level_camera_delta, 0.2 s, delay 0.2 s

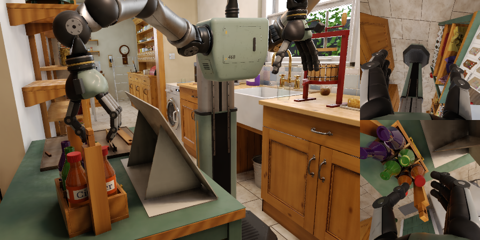R -200 164 599, 12 99 1, 99 -12 5, 46, tips 0 -32 145, 23 31 147, 0 31 147, -23 30 147. L 372 52 887, 0 100 0, -93 0 -37, 126, tips 0 76 145, 23 -74 147, 0 -74 147, -23 -74 147. Base. Camera 1227, -1 23 97, 100 5 0

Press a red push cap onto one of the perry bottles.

R486481578500477502501t500500500i500500500m500500500r500500500 L500500501 B500500500
